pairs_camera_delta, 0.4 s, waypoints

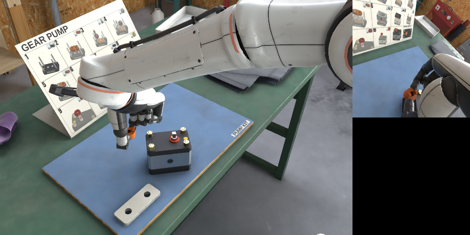R -112 46 851, -1 77 64, 26 -62 74, 13, tips 25 42 154, 25 88 156, 9 64 89, -14 61 80, -31 60 72. Base. Camera 708, 0 -77 -64

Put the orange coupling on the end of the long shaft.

position x=+78 y=-15 z=-2 rotation rx=+0.2 ry=+13.5 rz=+10.2 grip=-13 thumb thumb_x=+1 thumb_y=+7 thumb_z=-2 index index_x=+1 index_y=-6 index_z=-3 middle middle_x=+0 middle_y=+0 middle_z=+0 ring ring_x=+0 ring_y=+0 ring_z=+0 little little_x=+1 little_y=+0 little_z=+1 | base forward=+0 left=+0 turn_left=+0.0
